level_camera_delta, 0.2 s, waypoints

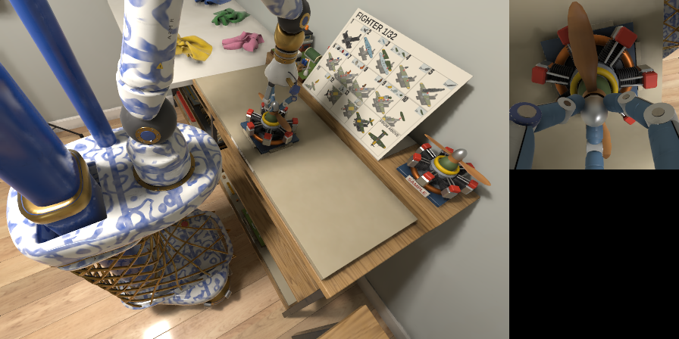R 112 469 609, 0 100 0, -98 0 22, 22, tips 0 -19 146, 17 9 146, -15 9 146. Base. Camera 1451, 8 80 60, 99 -10 0

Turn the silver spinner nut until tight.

R500499499500557500485t500510496i486493493m512493493 B500500500
